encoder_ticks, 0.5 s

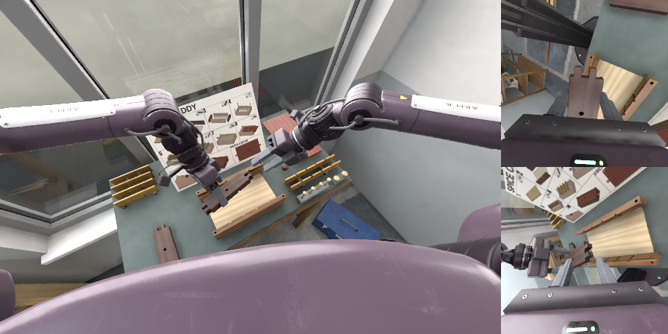R joints 93 67 -105 122 -41 20 -31, 406 -89 254, 0 71 -70, 0 -70 -71, 45. L joints 95 35 -107 109 -65 26 110, 348 51 199, -40 -27 -87, 72 49 -48, 57. Torso joints 836. Base. Camera 124 -12 712, 52 -8 -85, -15 -99 0
3104,2815,856,3440,1581,2275,1699,45,3127,2442,826,3286,1305,2349,3295,57,836,0,0,2048

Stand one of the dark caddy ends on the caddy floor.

3102,2814,855,3438,1582,2274,1698,45,2954,2572,946,3373,1512,2173,3691,47,836,0,0,2048
